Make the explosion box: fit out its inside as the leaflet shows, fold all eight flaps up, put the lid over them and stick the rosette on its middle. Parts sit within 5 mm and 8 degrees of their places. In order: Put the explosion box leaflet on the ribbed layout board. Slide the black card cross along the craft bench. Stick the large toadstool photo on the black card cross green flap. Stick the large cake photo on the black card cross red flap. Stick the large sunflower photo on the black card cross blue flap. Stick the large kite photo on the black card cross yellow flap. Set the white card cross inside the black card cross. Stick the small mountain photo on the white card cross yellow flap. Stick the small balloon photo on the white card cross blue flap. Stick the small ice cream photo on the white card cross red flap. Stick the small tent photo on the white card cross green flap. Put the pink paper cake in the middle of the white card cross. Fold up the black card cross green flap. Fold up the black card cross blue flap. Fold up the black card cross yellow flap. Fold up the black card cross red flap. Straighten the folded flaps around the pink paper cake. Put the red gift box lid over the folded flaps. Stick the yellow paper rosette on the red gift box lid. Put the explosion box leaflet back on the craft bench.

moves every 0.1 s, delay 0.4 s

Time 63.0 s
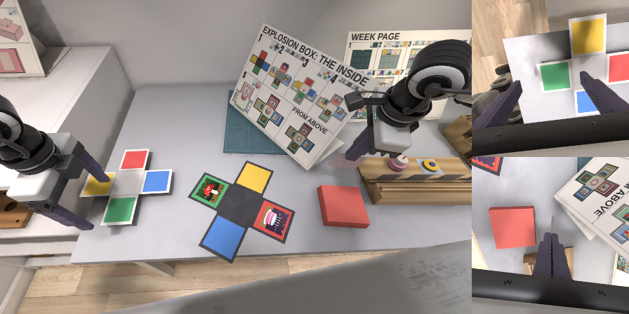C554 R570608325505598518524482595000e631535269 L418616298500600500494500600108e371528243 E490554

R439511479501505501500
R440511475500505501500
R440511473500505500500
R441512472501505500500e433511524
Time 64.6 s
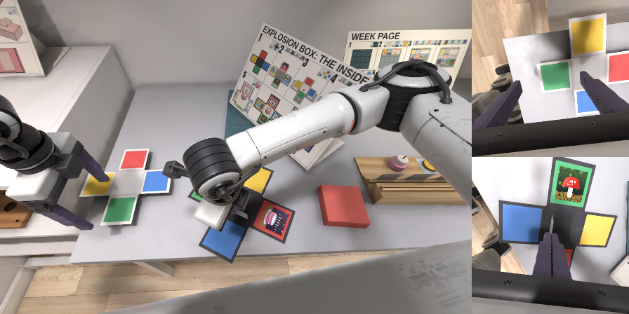C554 R499623297509598519543479588000e563550311 L418616298500600500494500600108e371528243 E490554

R493505487
R492506483
R491507482
R492509484
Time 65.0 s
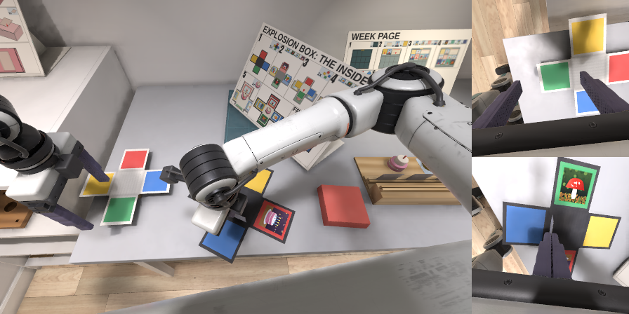C554 R498625295509598518543479588000e561551311 L418616298500600500494500600108e371528243 E490554

R494509488
R496510491
R496510493
R497510495
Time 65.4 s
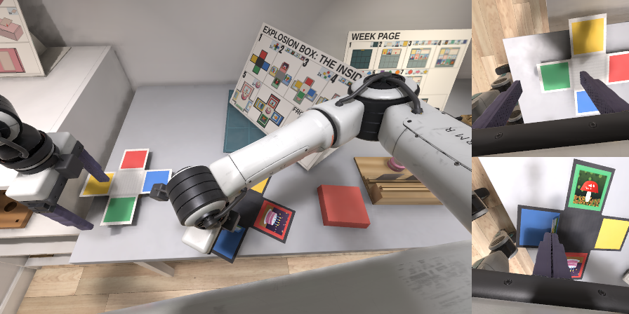C554 R494628288509598519543479588000e555554310 L418616298500600500494500600108e371528243 E490554

R498509496
R500505497
hold
R500500500
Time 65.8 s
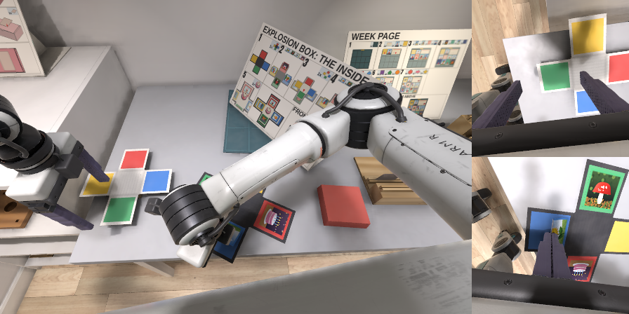C554 R492632284509598519543479588000e551557309 L418616298500600500494500600108e371528243 E490554

hold
hold
R499501500
R499502499
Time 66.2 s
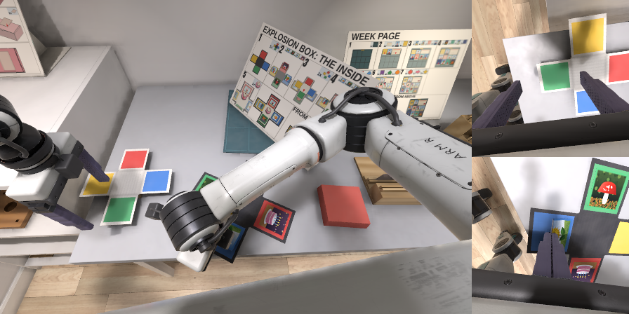C554 R492634283509598519543479588000e550558308 L418616298500600500494500600108e371528243 E490554

R499505498
R499507498
R499507499
R499507499
